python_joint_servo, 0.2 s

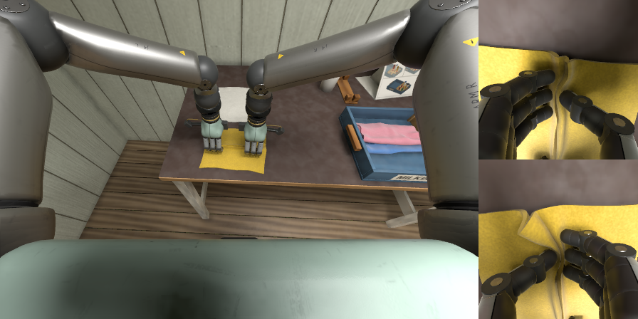R joints 108 13 -123 97 -59 15 -1, 516 -56 820, -2 0 -100, -99 11 2, 7, tips 0 -10 142, 23 11 145, 0 14 145, -23 11 145. L joints 108 17 -124 96 -60 15 -18, 532 93 820, -1 0 -100, 99 -11 -1, 6, tips 0 10 142, 23 -12 146, 0 -13 146, -23 -12 145. Torso joints 656. Base. Head 0 58. Camera 124 0 1368, 53 0 -85, 0 -100 0
right.servo_j([1.886, 0.218, -2.149, 1.690, -1.033, 0.261, -0.015])
right.gripper.move(0.007)
right.move_thumb(0.000, -0.010, 0.142)
right.move_index(0.023, 0.011, 0.145)
right.move_middle(0.000, 0.014, 0.145)
right.move_ring(-0.023, 0.011, 0.145)
left.servo_j([1.884, 0.294, -2.164, 1.677, -1.049, 0.257, -0.318])
left.gripper.move(0.006)
left.move_thumb(0.000, 0.010, 0.142)
left.move_index(0.023, -0.012, 0.146)
left.move_middle(0.000, -0.013, 0.146)
left.move_ring(-0.023, -0.012, 0.145)
torso.move(0.656)
base.move(0.000, 0.000, 0.000)
head.move(-0.001, 1.014)

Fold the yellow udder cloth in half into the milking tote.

right.servo_j([1.885, 0.218, -2.150, 1.689, -1.033, 0.261, -0.016])
right.gripper.move(0.000)
right.move_thumb(0.000, -0.006, 0.141)
right.move_index(0.023, 0.009, 0.145)
right.move_middle(0.000, 0.009, 0.144)
right.move_ring(-0.023, 0.010, 0.145)
left.servo_j([1.882, 0.294, -2.165, 1.675, -1.048, 0.256, -0.320])
left.gripper.move(0.000)
left.move_thumb(0.000, 0.005, 0.140)
left.move_index(0.023, -0.008, 0.145)
left.move_middle(0.000, -0.009, 0.145)
left.move_ring(-0.023, -0.011, 0.145)
